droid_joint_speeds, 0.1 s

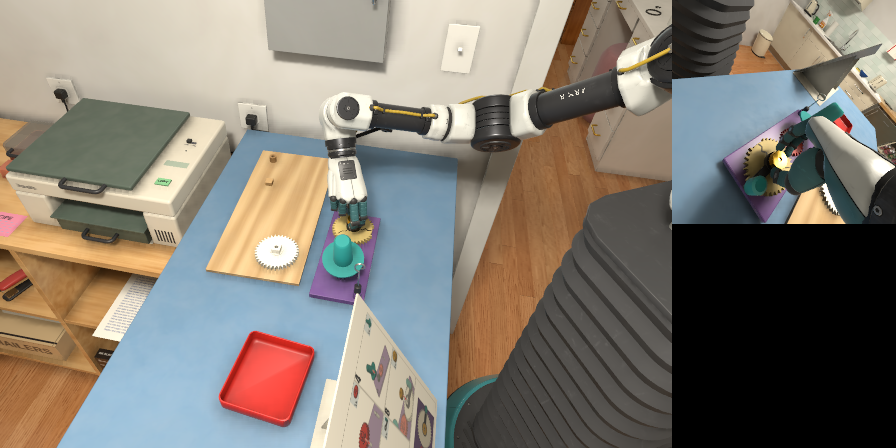R joints 26 40 71 75 -102 -89, 433 -415 58, 0 3 -100, 9 99 3, 23, tips 16 28 124, 24 66 125, 7 66 125, -10 43 56, -22 41 51. Torso joints 441. Base. Camera 700 273 783, -22 -67 -71, -95 30 2

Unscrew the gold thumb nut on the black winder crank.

[-1.01, 0.57, 1.08, 0.15, 1.63, 1.91, 0.69, -0.001, -0.013, 0.000, 0.000, 0.012, 0.001, 0.000, 0.011, 0.000, 0.000, 0.000, 0.000, 0.000, 0.000, 0.000, 0.000, 0.000, 0.000, 0.00]
